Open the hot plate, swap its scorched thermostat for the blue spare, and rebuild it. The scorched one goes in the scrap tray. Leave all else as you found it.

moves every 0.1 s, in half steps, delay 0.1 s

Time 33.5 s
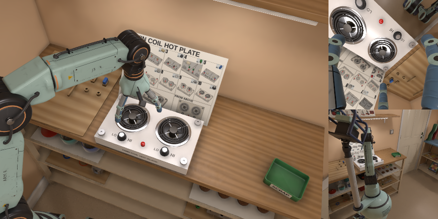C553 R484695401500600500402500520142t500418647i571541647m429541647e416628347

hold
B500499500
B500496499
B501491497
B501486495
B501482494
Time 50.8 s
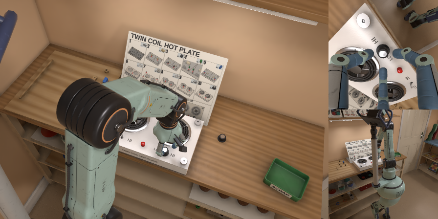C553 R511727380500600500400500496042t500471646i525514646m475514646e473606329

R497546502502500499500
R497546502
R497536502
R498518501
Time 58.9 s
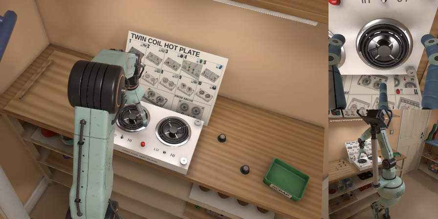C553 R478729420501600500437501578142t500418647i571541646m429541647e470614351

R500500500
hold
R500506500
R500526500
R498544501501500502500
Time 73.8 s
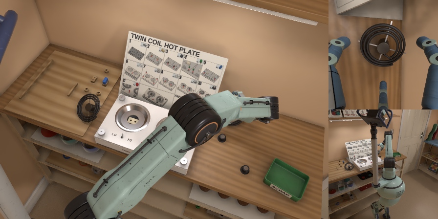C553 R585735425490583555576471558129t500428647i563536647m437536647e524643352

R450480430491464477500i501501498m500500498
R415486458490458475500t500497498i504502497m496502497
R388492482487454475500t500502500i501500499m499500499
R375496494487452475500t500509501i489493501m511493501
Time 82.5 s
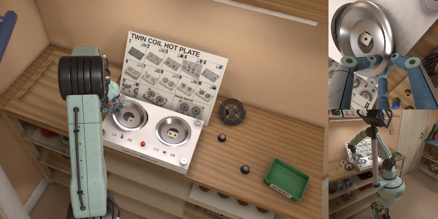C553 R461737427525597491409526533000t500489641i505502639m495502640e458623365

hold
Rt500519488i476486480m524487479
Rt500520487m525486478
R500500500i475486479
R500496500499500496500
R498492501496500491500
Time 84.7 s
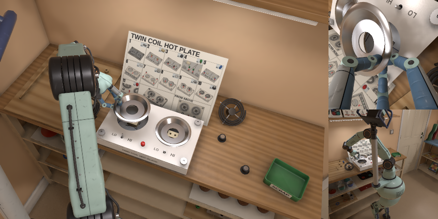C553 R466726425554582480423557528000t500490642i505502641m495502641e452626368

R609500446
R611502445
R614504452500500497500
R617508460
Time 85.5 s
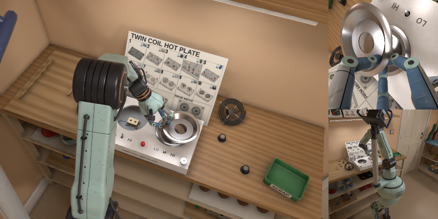C553 R515729406553582480423557529000t500490642i505502641m495502641e472617356

R622518478500500497500
R622520484
R623524493
R623528503500500497500
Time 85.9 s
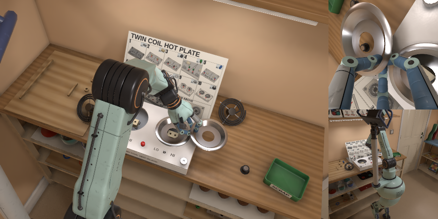C553 R541733401554582480423557529000t500490642i505502641m495502641e483620357

R623532507
R619532508
R606536507
R586540507
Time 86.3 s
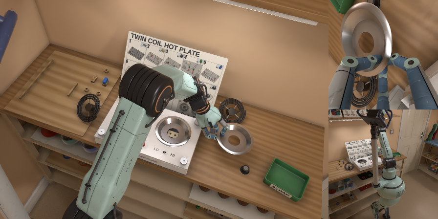C553 R568740401553582479423557529000t500490642i505502641m495502641e496630362

R552544507500500497500
R524544505
R507532503
R500518500
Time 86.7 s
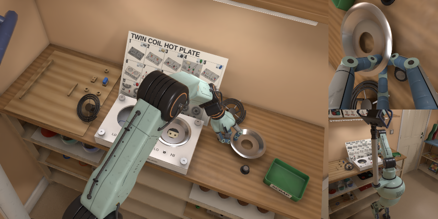C553 R580749402554582479424558529000t500490642i505502641m495502641e505639366

R500508500
hold
hold
hold
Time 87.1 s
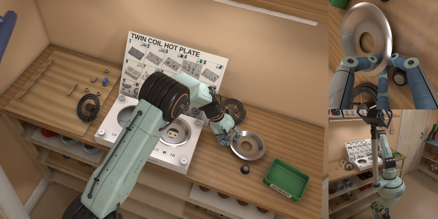C553 R580752402554581480424558529000t500490642i505502641m495502641e506640367

R498498501t500511494i486492490m514492490
Rt500501500i499500500m501500500
R498498501t500498500i502501500m498501500
R498498501t500496500i503502500m497502500
R496498501t500489501i511506502m490506502
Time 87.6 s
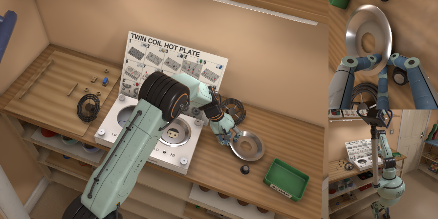C553 R580752403554581480424558529002t500488643i506503642m493503642e506640367

R494494502t500486502i513508503m488508503
R491476504t500490503i513508504m488508504
R486458505t500495502m491505503
R488452504i505503502m495503502
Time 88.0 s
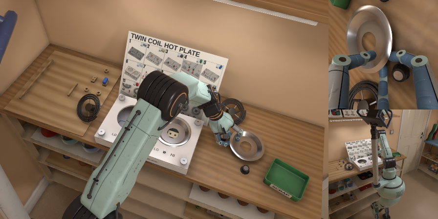C553 R579749403554581480424558529029t500475645i518510644m482510645e504639367

R492456503t500499501m497501501
R497474502m498501500
R500492500i501501500
hold
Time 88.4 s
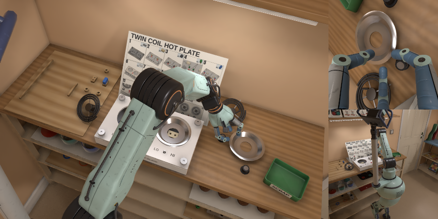C553 R577740404555581480424558529037t500473647i522513646m477513647e501634364

hold
R494496495510512500500t500494500i506503500m495503500
R487490485522530499500t500482500i516509500m485509500
R478482474534550500500t500471500i525514500m475514500
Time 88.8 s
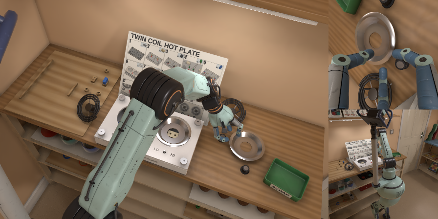C553 R576740403553582480426557537044t500470647i525515646m474515646e501633363

R470478465544568500500t500466500i531518500m469518500
R466474463547578500500i523513500
R464476464548582502500t500487499
R464480471547582503500
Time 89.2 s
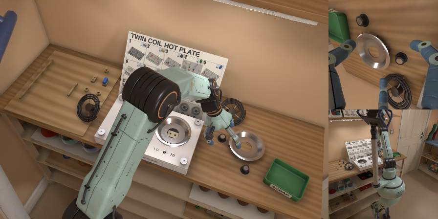C553 R569735396544588483459536584115t500435647i556532647m444532647e498626356

R463484480542584504500
R462488488539586506500
R461490494537588507500
R461492494535590507500
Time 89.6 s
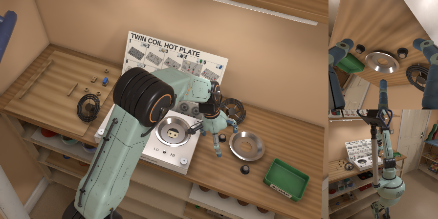C553 R561732392532594488521505598120t500433646i559534647m441534647e494620350

R462492495531590509500
R463494500527590510500
R460496507525592511500
R459502515524590512500
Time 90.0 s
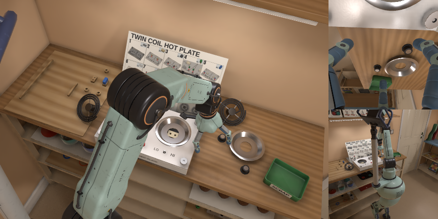C553 R552731391520598492579489560120t500432646i559534647m441534647e491617346

R459506522521592512500
R458508528517592513500
R460508526512586513500
R468508521509566513500
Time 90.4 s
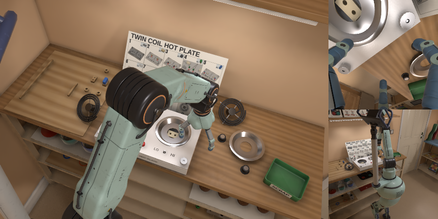C553 R542732396507600497600493494120t500432646i559534647m441534647e491617347

R481506514506544508500
R490502507504522505500
hold
hold
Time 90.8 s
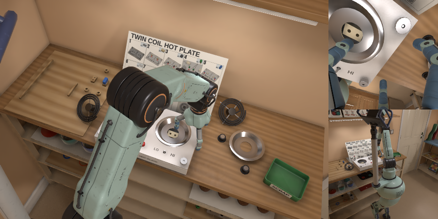C553 R538733399501600499594498466120t500432646i559534647m441534647e491617348

R502500499500500500500
hold
R500502500
R499518498
R497536500
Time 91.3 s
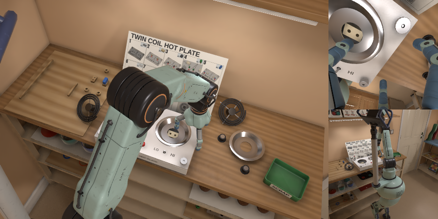C553 R538733399501600499594499466120t500432646i559534647m441534647e491617348

R497548500
R497550500500500497500
R497536500
R499520498
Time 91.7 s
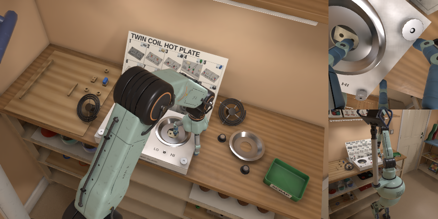C553 R537743399502600499594498466120t500432646i559534647m441534647e494621351

R500506500
hold
hold
R506500498
R512500496
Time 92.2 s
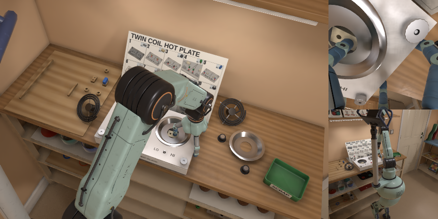C553 R537745399502600500594498466120t500432646i559534647m441534647e494621352

R514500495
R509500496
R508498497
R508498497
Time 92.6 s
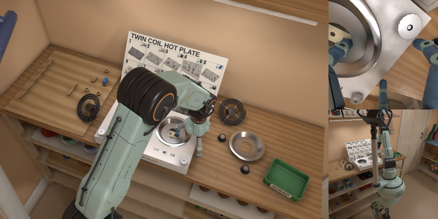C553 R540745398502600500594498466120t500431646i559534647m441534647e495622352

R508496497
R508496497
R508496497
R509496496t500503501
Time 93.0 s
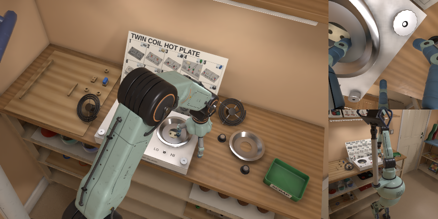C553 R541744397502600500594498466122t500430646i559534647m441534647e496622352

R510496497t500504501
R509496499t500505501
R508496497t500506501
R508496497t500507501
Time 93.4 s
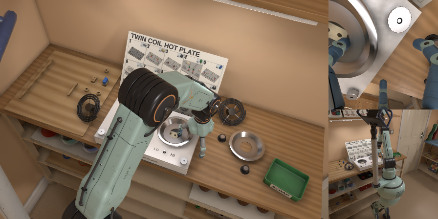C553 R543743397502600500594498466122t500429646i559534647m441534647e496622351

R504494499
R502492499501500502500t500508501
R496482501502500506500t500508501
R492476503503500510500t500503501
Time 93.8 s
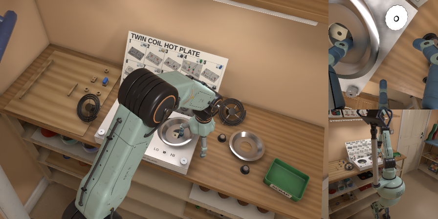C553 R543741397501600500594499466119t500434647i559534647m441534647e496621351

R494484502t500500501
Rt500496500
R498500501
Rt500497499
